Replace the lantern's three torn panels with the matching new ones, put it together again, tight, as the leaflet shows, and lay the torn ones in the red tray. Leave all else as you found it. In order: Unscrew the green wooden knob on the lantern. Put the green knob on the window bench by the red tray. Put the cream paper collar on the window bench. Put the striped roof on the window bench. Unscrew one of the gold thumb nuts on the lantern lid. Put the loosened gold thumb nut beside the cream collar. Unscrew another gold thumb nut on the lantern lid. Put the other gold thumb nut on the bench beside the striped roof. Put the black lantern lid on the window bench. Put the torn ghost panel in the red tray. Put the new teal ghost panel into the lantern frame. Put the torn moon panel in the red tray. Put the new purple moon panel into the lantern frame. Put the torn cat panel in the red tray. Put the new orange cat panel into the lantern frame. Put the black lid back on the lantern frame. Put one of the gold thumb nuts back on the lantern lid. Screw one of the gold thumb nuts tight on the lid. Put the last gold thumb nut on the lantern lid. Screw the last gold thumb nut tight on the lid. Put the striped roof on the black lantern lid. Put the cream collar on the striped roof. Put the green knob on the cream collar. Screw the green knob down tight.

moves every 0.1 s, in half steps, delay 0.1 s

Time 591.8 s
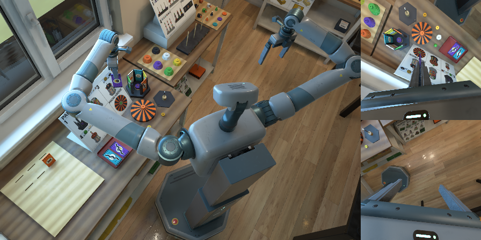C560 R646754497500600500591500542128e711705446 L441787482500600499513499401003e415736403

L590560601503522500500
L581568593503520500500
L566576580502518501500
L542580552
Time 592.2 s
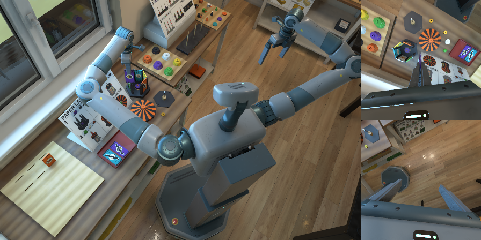C560 R646754497500600500591500542128e711705446 L456797498500600499501499400003e425740420

L522576527503506500500
L506560508
L501542498
hold
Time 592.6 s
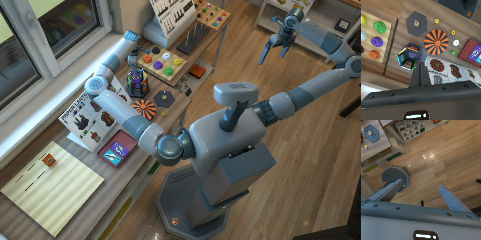C560 R646754497500600500591500542128e711705446 L462809505500600500496500400003e430746426

L500510497
hold
hold
hold
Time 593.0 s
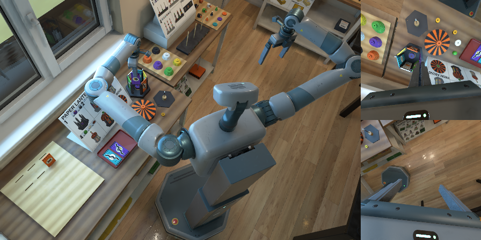C560 R646754497500600500591500542128e711705446 L462813505500600500496500400003e430748426

hold
hold
hold
L497498495
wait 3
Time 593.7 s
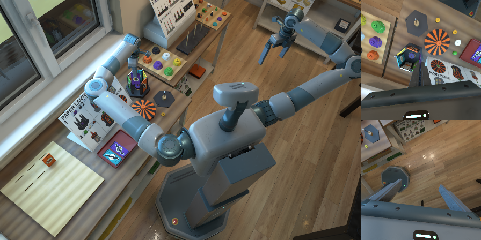C560 R646754497500600500591500542128e711705446 L461813505500600500496500400003e430748426

hold
L500500503
L499502507500502500500
L499502510
L499502507
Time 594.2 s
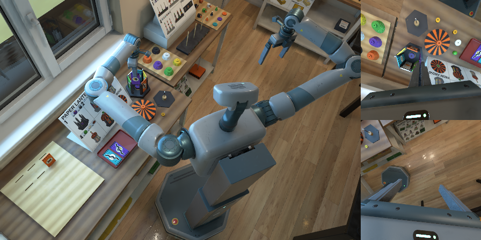C560 R646754497500600500591500542128e711705446 L461813506500600500496500400003e430748426

L500504503
L500508500
L500514497
L500516497
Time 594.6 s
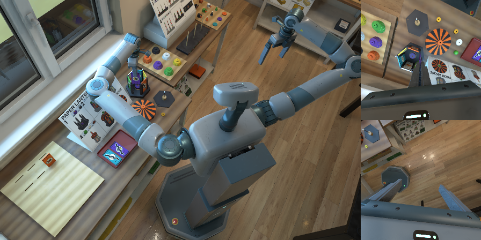C560 R646754497500600500591500542128e711705446 L461814507500600500495500400003e431749427

L500514497
hold
hold
hold
